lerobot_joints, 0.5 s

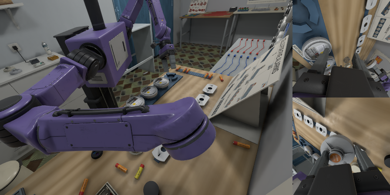R joints 147 88 36 94 -23 -103 37, 455 -423 146, 6 54 -84, 2 -84 -54, 72. L joints 152 28 31 136 -32 -10 87, 392 31 129, 21 -58 -79, 57 -58 58, 64. Torso joints 729. Base. Camera 435 -666 485, -23 75 -62, 97 19 -13
{"right_j1.pos": 146.8, "right_j2.pos": 87.6, "right_j3.pos": 35.8, "right_j4.pos": 93.7, "right_j5.pos": -23.3, "right_j6.pos": -103.5, "right_j7.pos": 36.8, "right_grip.pos": 76, "left_j1.pos": 151.5, "left_j2.pos": 28.2, "left_j3.pos": 30.7, "left_j4.pos": 135.6, "left_j5.pos": -31.8, "left_j6.pos": -10.4, "left_j7.pos": 86.7, "left_grip.pos": 68, "t1.pos": 729.3, "forward.pos": 0.0, "left.pos": 0.0, "turn_left.pos": 0.0}

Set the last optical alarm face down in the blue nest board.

{"right_j1.pos": 145.4, "right_j2.pos": 89.2, "right_j3.pos": 34.7, "right_j4.pos": 104.4, "right_j5.pos": -15.1, "right_j6.pos": -88.4, "right_j7.pos": 35.6, "right_grip.pos": 64, "left_j1.pos": 134.0, "left_j2.pos": 55.6, "left_j3.pos": 38.8, "left_j4.pos": 134.8, "left_j5.pos": -40.2, "left_j6.pos": -14.2, "left_j7.pos": 66.2, "left_grip.pos": 68, "t1.pos": 729.3, "forward.pos": 0.0, "left.pos": 0.0, "turn_left.pos": 0.0}
